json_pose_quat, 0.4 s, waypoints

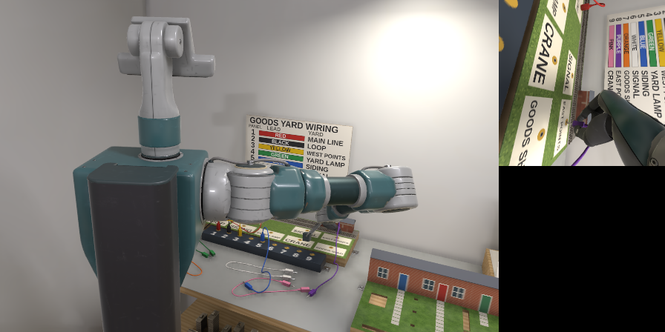R 615 -453 66, 37 -62 -69, 89 45 6, 1, tips 14 35 124, 16 57 126, 7 45 63, -10 44 56, -22 42 51. Camera -616 -199 675, 95 4 -30, 5 -100 2
{"arm": {"position": [0.615, -0.453, 0.066], "rotation": [0.350, 0.490, 0.778, -0.180], "gripper": 0.001, "thumb": [0.014, 0.035, 0.124], "index": [0.016, 0.057, 0.126], "middle": [0.007, 0.045, 0.063], "ring": [-0.010, 0.044, 0.056], "little": [-0.022, 0.042, 0.051]}}

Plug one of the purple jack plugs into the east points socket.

{"arm": {"position": [0.616, -0.453, 0.061], "gripper": 0.000, "thumb": [0.016, 0.046, 0.121], "index": [0.018, 0.045, 0.122], "ring": [-0.010, 0.043, 0.056]}}
